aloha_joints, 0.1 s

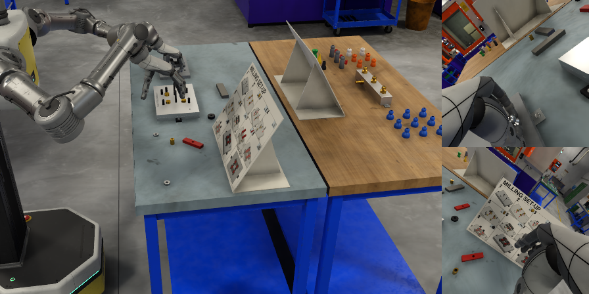R joints 56 74 -25 111 -109 90 -138, 580 -300 261, 0 0 -100, 100 0 0, 104, tips 9 -10 133, 25 112 135, 7 113 135, -11 113 131. L joints 35 67 -47 109 39 -58 55, 672 376 19, 6 0 -100, -100 1 -6, 4, tips 17 -36 122, 19 -65 124, 7 -47 80, -11 -44 71. Torso joints 705. Base. Camera 514 -1835 1035, 14 83 -54, 99 -17 0
[0.616, 1.171, -0.814, 1.904, 0.677, -1.008, 0.959, 0.03, 0.017, -0.036, 0.122, 0.019, -0.065, 0.124, 0.007, -0.047, 0.080, -0.011, -0.044, 0.071, 0.980, 1.291, -0.432, 1.930, -1.904, 1.578, -2.405, 1.00, 0.009, -0.010, 0.133, 0.025, 0.112, 0.135, 0.007, 0.113, 0.135, -0.011, 0.113, 0.131, 0.705, 0.000, 0.000, 0.000]

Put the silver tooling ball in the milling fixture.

[0.622, 1.175, -0.812, 1.911, 0.685, -1.017, 0.958, 0.00, 0.017, -0.040, 0.120, 0.019, -0.060, 0.121, 0.007, -0.047, 0.077, -0.011, -0.044, 0.069, 0.980, 1.292, -0.431, 1.930, -1.903, 1.578, -2.404, 1.00, 0.009, -0.010, 0.133, 0.025, 0.112, 0.135, 0.007, 0.113, 0.135, -0.011, 0.113, 0.131, 0.705, 0.000, 0.000, 0.000]
